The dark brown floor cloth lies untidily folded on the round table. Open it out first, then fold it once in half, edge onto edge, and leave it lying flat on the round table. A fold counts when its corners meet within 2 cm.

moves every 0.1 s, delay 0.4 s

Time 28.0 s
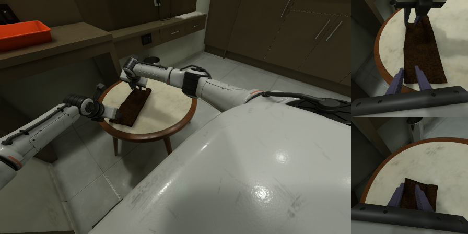C548 R439619416477581554595531493038e518559340 L422620361495581559598516486038e422550248

R505467501e510485509 L503467497e490478495
R518466501 L515465491e485475493
R529469501 L525468486e485475491
R534471502499500500500 L529470483
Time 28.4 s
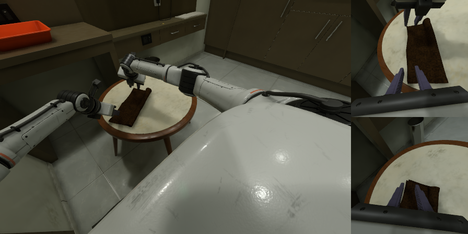C548 R437614416477581554595531493038e515557339 L420615361495581559598516486038e421548248

R535471502 L530471482
R534474501 L529473483
R531476502 L527475485499501500500
R523481502 L521481488e500483498
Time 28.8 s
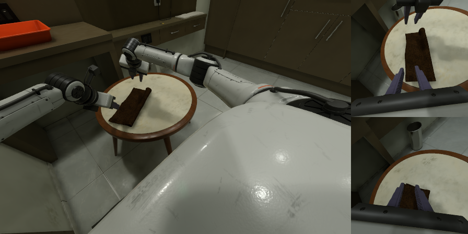C548 R446600417477581554595531493038e525552344 L428600357495581559598516486038e415538245

R516487501 L514487492
R508494500 L507494496
R503499500
hold
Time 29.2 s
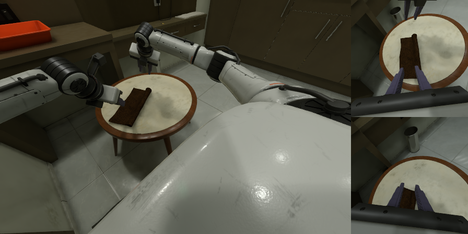C548 R460588417477581554595531493038e539548347 L440589350495581559598517486038e412529242

L500500500
hold
R500500500
hold
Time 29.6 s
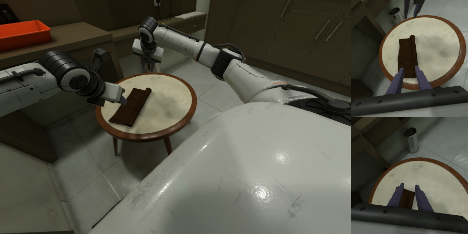C548 R463586417477581554595531493038e543547347 L443586348495581559598516486038e412526242

hold
hold
hold
hold
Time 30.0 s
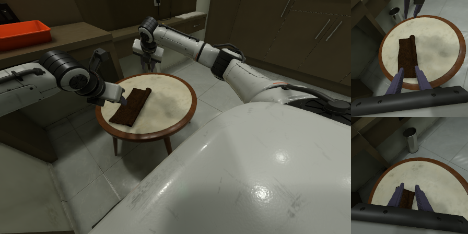C548 R463586417477581554595531493038e543547347 L443586348495581559598516485038e412526242

hold
hold
hold
hold
